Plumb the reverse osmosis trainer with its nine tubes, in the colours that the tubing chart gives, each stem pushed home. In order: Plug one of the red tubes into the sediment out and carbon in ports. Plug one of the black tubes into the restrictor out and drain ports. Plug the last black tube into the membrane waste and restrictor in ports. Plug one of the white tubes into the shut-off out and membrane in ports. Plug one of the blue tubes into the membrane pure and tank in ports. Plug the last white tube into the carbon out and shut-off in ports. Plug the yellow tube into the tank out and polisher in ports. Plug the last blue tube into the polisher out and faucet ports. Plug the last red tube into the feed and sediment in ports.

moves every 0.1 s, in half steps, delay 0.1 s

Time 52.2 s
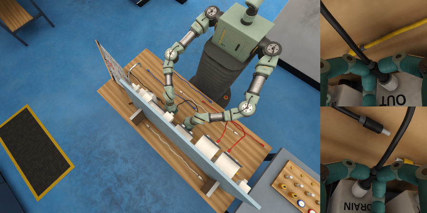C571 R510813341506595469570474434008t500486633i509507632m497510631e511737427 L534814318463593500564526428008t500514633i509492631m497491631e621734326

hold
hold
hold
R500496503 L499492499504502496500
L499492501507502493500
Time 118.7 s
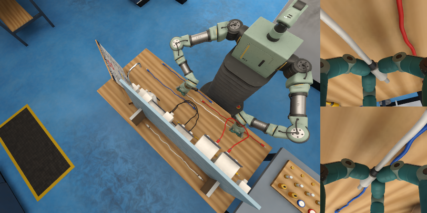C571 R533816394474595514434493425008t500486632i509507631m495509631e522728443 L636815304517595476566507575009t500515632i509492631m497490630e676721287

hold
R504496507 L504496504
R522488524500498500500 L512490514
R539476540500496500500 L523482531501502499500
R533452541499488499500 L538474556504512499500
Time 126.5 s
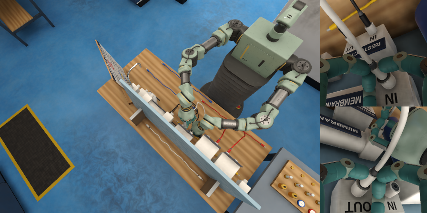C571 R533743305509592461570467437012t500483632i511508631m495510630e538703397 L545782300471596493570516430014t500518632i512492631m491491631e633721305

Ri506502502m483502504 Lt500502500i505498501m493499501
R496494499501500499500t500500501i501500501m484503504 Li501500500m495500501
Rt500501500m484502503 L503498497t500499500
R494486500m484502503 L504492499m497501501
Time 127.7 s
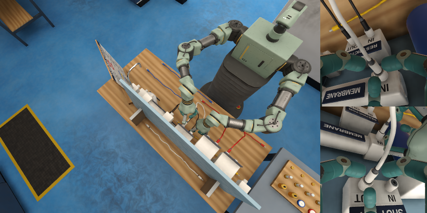C571 R533738317504593462562468428031t500480633i517510633m472511634e530698410 L556774302472596489577515438024t500520632i517490632m482490633e643714297

R497554589510548501500m509499499 L586518506499456496500
R494562586510550501500m505499499 L584528512500454497500
R494566586510550501500 L584534517500454497500
R496566588510550501500 L584538526500452497500
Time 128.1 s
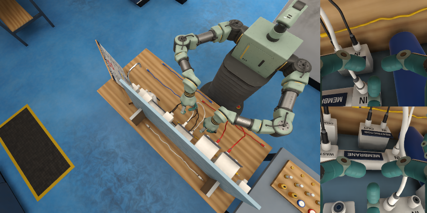C571 R532747331493594467541473413024t500480633i517510633m482510633e525699421 L569777303478596482590513458024t500520632i517490632m482491633e651713293

R496568591510550501500 L585542536501452499500
R494570592510550501500 L585546541501452499500
R493572593510550501500 L584552545501452499500
R491572592510550501500 L581554548500452497500
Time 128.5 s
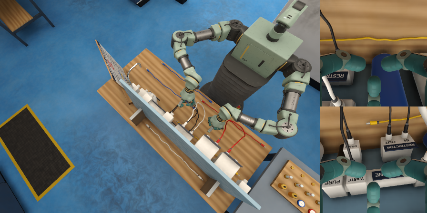C571 R531758345485596475516477404023t500480633i517510633m483510633e522700429 L583784308483596477598513482024t500520632i517490632m482491633e655713292

R493572591509550503500 L578556548500452497500
R491572589509550503500 L574554550500454497500
R493572588509548503500 L569552550499454496500
R490574585510548501500 L560548550499454496500
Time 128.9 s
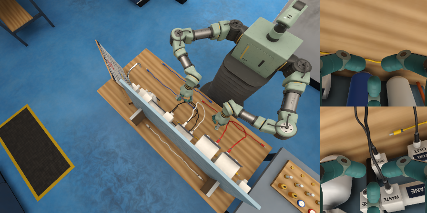C571 R529770360478596484490482402023t500480633i517510633m483510633e521703436 L595793315491596474599511508024t500520632i517490632m482491633e654715292

R490576582510550501500 L550542552499452496500
R491580578510550501500 L536534555499452496500
R490584574509550503500 L522524558499452496500
R490588568510550504500 L505514564499452496500
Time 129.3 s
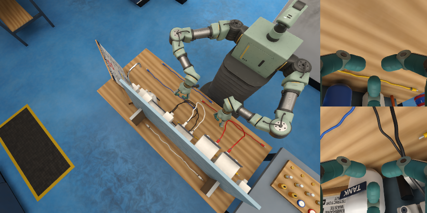C571 R528782372475597495464486408023t500480633i517510633m483510633e520707440 L602800323500596472594509532024t500520632i517490632m482491633e648717295

R492592562510550504500 L492506568499452496500e426500542
R492596557510550501500 L481498574500450497500
R494598550510548501500 L477494578500452497500
R495596543509546503500 L476490577500454497500
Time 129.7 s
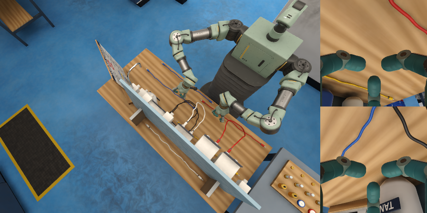C571 R526798382474596508441490420023t500480633i517510633m483510633e520715439 L601801334510596473583508556024t500520632i517490632m482491633e636716302

R495588534509542503500 L478490571499460499500
R497562523506530503500 L485492550499472499500
hold
R501510504 L500496511
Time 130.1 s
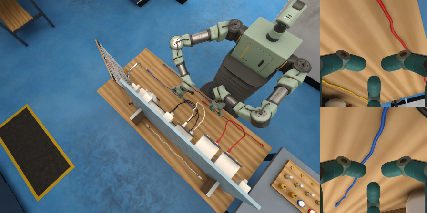C571 R525811388476596517425493434023t500480633i517510633m483510633e521721437 L598800344516595474570507571024t500520632i517490632m482491633e627713309

hold
hold
hold
hold
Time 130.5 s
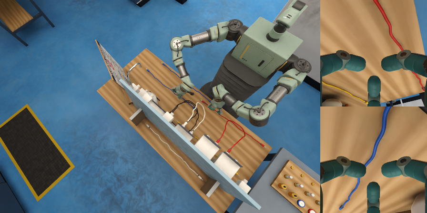C571 R525812388476595518424493435023t500480633i517510633m483510633e521721437 L598800345517595475569507572024t500520632i517490632m482491633e626713310

hold
B500498500
B500492500
B500483500
B501474500
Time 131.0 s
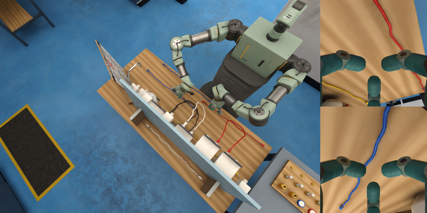C571 R524811389476595518424493435023t500480633i517510633m483510633e519721439 L597800346516595475569507572024t500520632i517490632m482491633e624713312

B501465500
B501457501
B501450501
L500498503500498500500 B501445500
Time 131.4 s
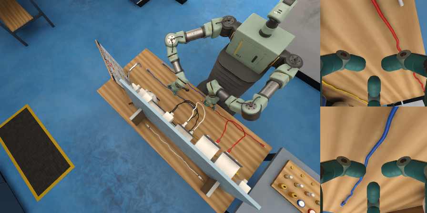C571 R512812400476595518424493435023t500480633i517510633m483510633e506721451 L585800357517595475569507572024t500520632i517490632m482491633e611713324

B501441500
B501438501
B501436501
B501436500
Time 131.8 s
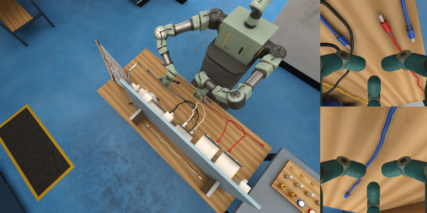C571 R493812417476595518424493435023t500480633i517510633m483510633e487721468 L567800374517595475568507573024t500520632i517490632m482491633e593713341

B502437500
B502440500
B501444501
B501449500
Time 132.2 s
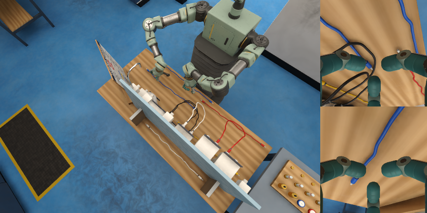C571 R473812435476596517424493435023t500480633i517510633m483510633e468721485 L547800392517595475568507573024t500520632i517490632m482491633e574713358

B501454500
B501462500
B500470501
B500479500
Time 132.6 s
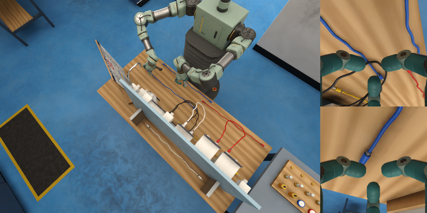C571 R460812447476596517425493435023t500480633i517510633m483510633e456721496 L533800404517595475568507573024t500520632i517490632m482491633e562713369

B500488500
hold
hold
hold
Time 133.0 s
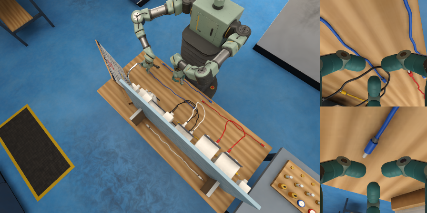C571 R457812450476595517425493435023t500480633i517510633m483510633e454721498 L531800407517595475568507573024t500520632i517490632m482491633e560713371

hold
hold
hold
hold
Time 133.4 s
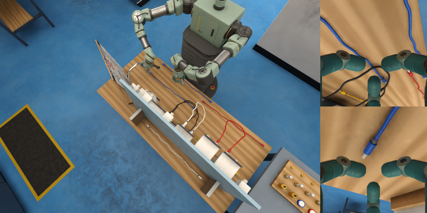C571 R457812450476595517425493435023t500480633i517510633m483510633e454721499 L531800407517595475568507573024t500520632i517490632m482491633e559713372

hold
hold
R506496503 L478498473
R506496506 L453498448
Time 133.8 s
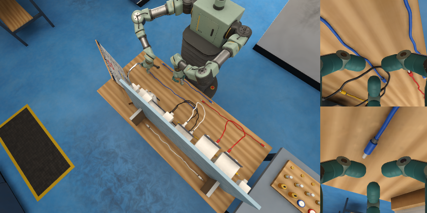C571 R457812450476595518425493435023t500480633i517510633m483510633e454721499 L531800407517595475568507573024t500520632i517490632m482491633e559713372

R507496507 L434496427500502500500
R509496506 L434496425
L453498443
hold
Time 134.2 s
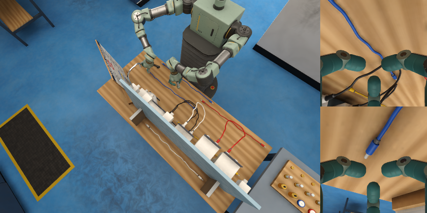C571 R458812451476595517425493435023t500480633i517510633m483510633e454721499 L521800397517595475568507573024t500520632i517490632m482491633e560714371

L493498487
hold
hold
R503496500
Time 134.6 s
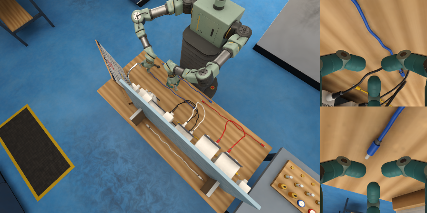C571 R458812451476595517425493435023t500480633i517510633m483510633e454721499 L519800394517595475568507573024t500520632i517490632m482491633e560715371

R503500500
R503522500
R503546500501498501500
R503564500
R501568501
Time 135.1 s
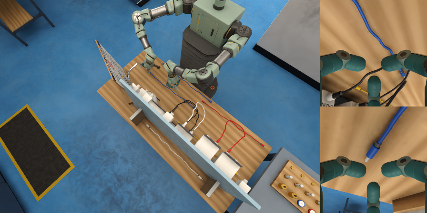C571 R458816451476595518425493434023t500480633i517510633m483510633e454725498 L519800394517595475568507573024t500520632i517490632m482491633e560715371

R500560500
R503546500
R503526500
hold
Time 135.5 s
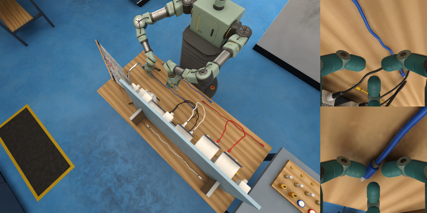C571 R458825451475595518425493434023t500480633i517510633m483510633e456731497 L518800394517595475568507573024t500520632i517490632m482491633e560715371

hold
R503502503
hold
Ri502501502
Rt500503500i498499502m504498500
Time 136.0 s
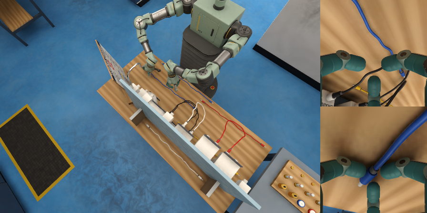C571 R458826450475595517425493434022t500480633i516509631m483510633e456731497 L519800394517595475568507573024t500520632i517490632m482491633e560715371

Rt500504500i498498502m505498500
Rt500505500i497498502m505498500
Rt500499500i497498501m500500499
Rt500502498i499498499m503497497
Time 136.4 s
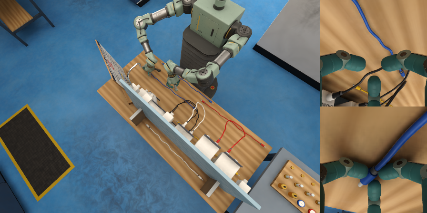C571 R458826450475595517425493434016t500483633i512508632m487509634e456731497 L519800394517595475568507573024t500520632i517490632m482491633e560715371

Rt500507495i493495494m510493492
Rt500513492i488492489m516490488
R501490501t500513492i487491489m516489487
R501480501t500510495i492493494m508491493
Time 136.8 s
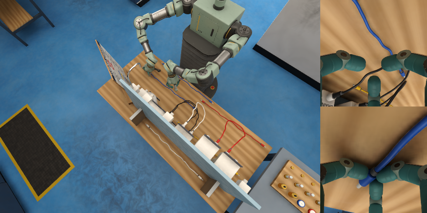C571 R458826451475595518425493434009t500484631i509507629m495509630e456731497 L518800394517595475568507573024t500520632i517490632m482491633e560715371

R501466501
R503454500
R503444500t500510495i492493494m506491494
R503440500
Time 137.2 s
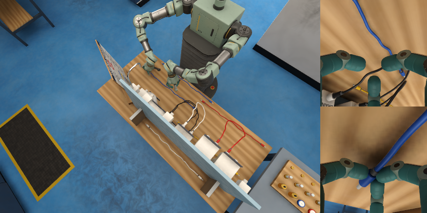C571 R458821451475595518425493434009t500484632i509507630m495509630e455727498 L518800394517595475568507573024t500520632i517490632m482491633e560715371

R504454501
hold
Rt500511494i491493493
hold
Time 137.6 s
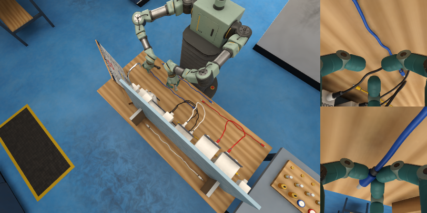C571 R458815451475595518425493434009t500484632i509507631m495509631e454724498 L519800394517595475568507573024t500520632i517490632m482491633e560715371

hold
R485492516
R467488534501498501500
R446484556501496501500
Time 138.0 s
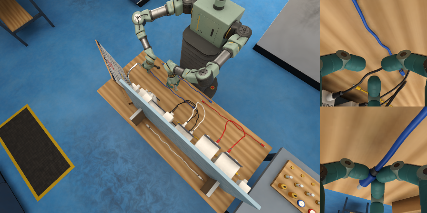C571 R456815453475595518425493434009t500485632i509507631m495509631e454723501 L519800394517595475568507573024t500520632i517490632m482491633e560715371

R434482567503494503500
R428478575503494503500
R426476576504494504500
R425472575504494504500
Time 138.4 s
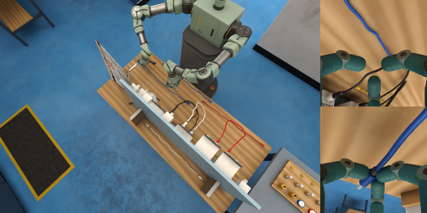C571 R445812464474595519427493432009t500485632i509507631m495509631e452721513 L518800394517595475568507573024t500520632i517490632m482491633e560715371

R426468573504492504500
R426462573503494506500
R429460573503494506500
R429460573
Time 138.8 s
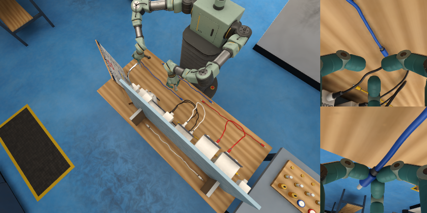C571 R433807475471594519430493429009t500485632i509507631m495509631e453718526 L518800394517595475568507573024t500520632i517490632m482491633e561715371

R433466569503496503500
R451488550
R475510529
R492516511
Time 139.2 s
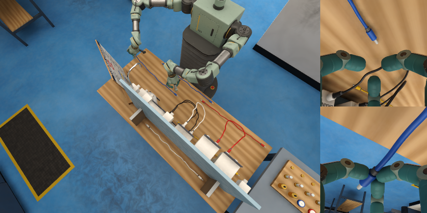C571 R424805484469593520431493428009t500485632i509507631m495509631e454717534 L519800394517595475568507573024t500520632i517490632m482491633e561715371

R500510503
R503502500
hold
hold
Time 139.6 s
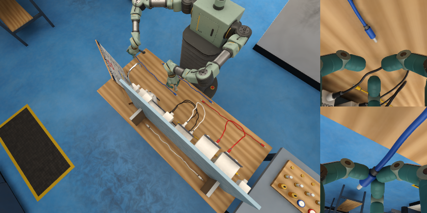C571 R424807485469593520431493428009t500485632i509507631m495509631e454718534 L519800394517595475568507573024t500520632i517490632m482491633e561715371

hold
L501522496
L501552490e506554503
L503586483500502500500
L504606482
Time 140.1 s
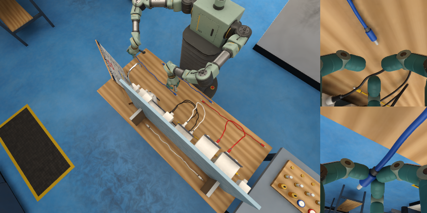C571 R424807485469593520431493428009t500485632i509507631m495509631e454718534 L518807393517595475569507573024t500520632i517490632m482491633e561721371

L503606483
L503594489
L503572494500502503500
L504552499
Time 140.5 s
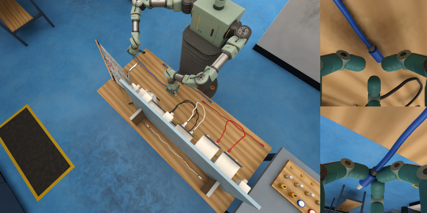C571 R424807485469593520431493428009t500485632i509507631m495509631e454718534 L518822391517595475569507572024t500520632i517490632m482491633e562733373

L503530500
L503514500
Lm501500500
hold
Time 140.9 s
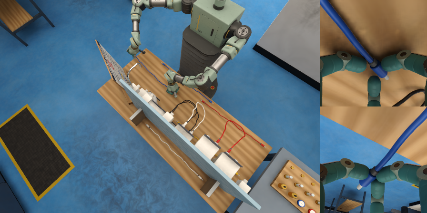C571 R424807485469593520431493428009t500485632i509507631m495509631e454718534 L518826391516596475569507572023t500520632i516490631m482491633e563736374

Li502500502
hold
Li503499503
Lt500496501i499501503m504502500
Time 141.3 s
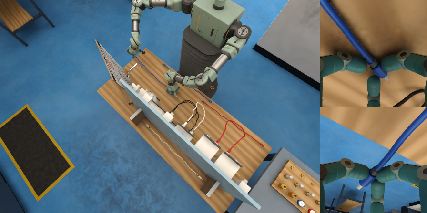C571 R424807485469593520431493428009t500485632i509507631m495509631e454718534 L518826391515596475569507572022t500520632i516491631m483491633e563736374

Lt500495500i498502502m505502500
Lt500495500i498502502m505502500
Lt500501499i497502501m500500499
Lt500496497i496503497m506505495
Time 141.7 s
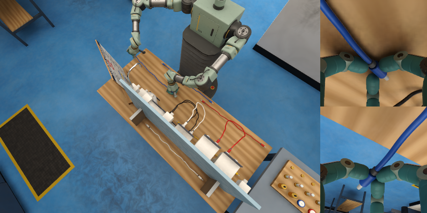C571 R424807485469593520431493428009t500485632i509507631m495509631e454718534 L518826391515596475569507572016t500517633i513492632m487491634e563736374

Lt500491494i490506492m512508490
Lt500486491i486509488m517511486
Lt500488493i489508491m513510489
L503496500t500490495i493507494m506508494
